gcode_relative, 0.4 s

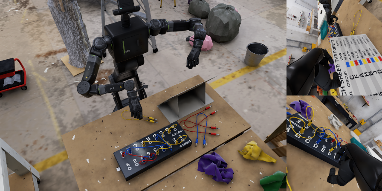R 512 -185 177, 13 -9 -99, 98 -12 14, 17, tips 17 25 107, 17 69 108, 6 44 74, -10 41 66, -22 39 60. L 433 301 334, 42 10 -90, -25 97 -1, 16, tips 17 -25 106, 17 -69 108, 7 -44 74, -10 -40 66, -21 -39 59. Base. Camera 1250 -504 1365, -57 28 -77, 47 88 -3

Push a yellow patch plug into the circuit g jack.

T1 G91 G1 X-19.9 Y42.5 Z-20.0 A10.6 B-2.2 C-11.5 S16.8
T2 G91 G1 X0.0 Y0.0 Z0.0 A0.0 B0.0 C0.0 S16.4
